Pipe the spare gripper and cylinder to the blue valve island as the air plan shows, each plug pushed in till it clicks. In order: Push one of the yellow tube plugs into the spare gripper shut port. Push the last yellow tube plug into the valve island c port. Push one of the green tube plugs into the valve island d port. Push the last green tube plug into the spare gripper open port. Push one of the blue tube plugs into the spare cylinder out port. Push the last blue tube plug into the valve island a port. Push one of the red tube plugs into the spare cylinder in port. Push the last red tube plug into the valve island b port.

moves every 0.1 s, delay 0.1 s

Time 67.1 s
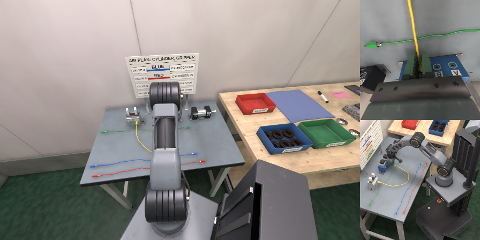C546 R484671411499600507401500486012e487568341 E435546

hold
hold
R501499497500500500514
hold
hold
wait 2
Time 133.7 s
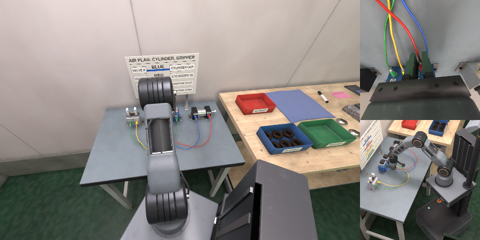C546 R473669400499600507402500479012e482560334 E435546

R501505506501506500500
R500501502
hold
hold
hold
R504500505
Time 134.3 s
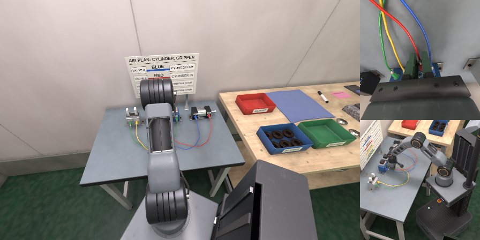C546 R473671402499600508401500486012e481563336 E435546

R508501510
R507501512
R503500511
R500500510
R499500509
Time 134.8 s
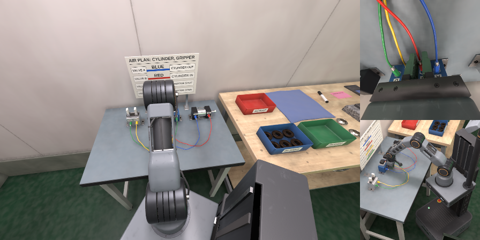C546 R476671407499600508401500486012e483565339 E435546

R499499508
R499499510
R499499511
R498499512
hold
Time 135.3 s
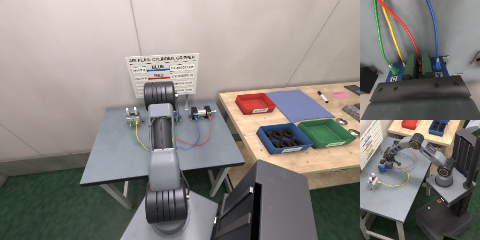C546 R475671410499600507401500486013e482568341 E435546

R499499508
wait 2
R499499506
R500499503
R500499500
R500500498
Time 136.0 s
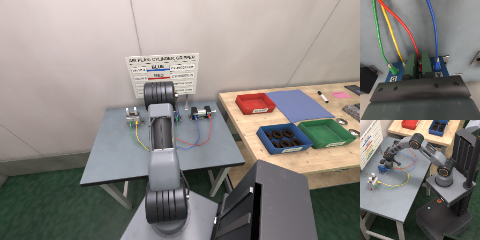C546 R475671410499600507401500486012e482568341 E435546

hold
R501499498
hold
hold
R501499498499500500514
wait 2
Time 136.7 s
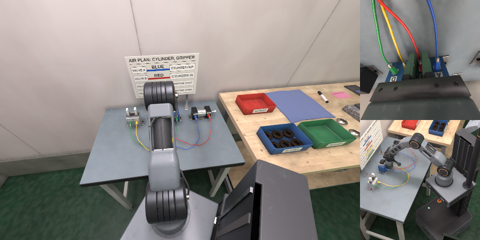C546 R475671410499600508401500485012e483567340 E435546

hold
hold
hold
hold
hold
R500495499
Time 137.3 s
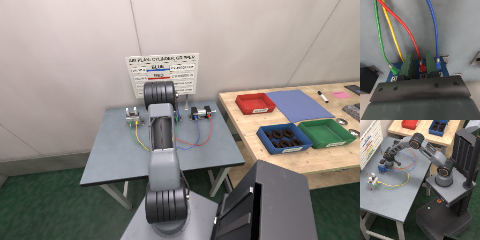C546 R476671409499600507401500486026e483567340 E435546

R500489497
R501480493
R501473489500500500508
R502467482
R503465475500500500516
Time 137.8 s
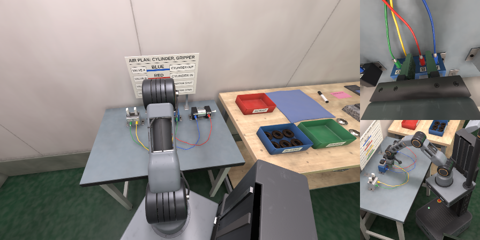C546 R476663407499600508401500486026e483562335 E435546

R504464471
R505465470500500500511
R504469473
R503474478
R502482485
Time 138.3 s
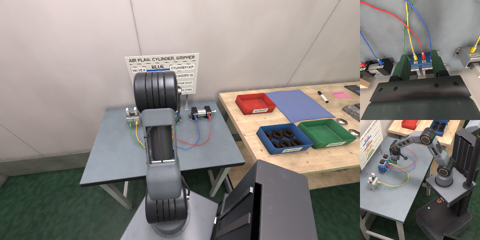C546 R478644392499600509401500486048e485548317 E435546

R502489491
R501495495
R500499499499500500503
hold
hold
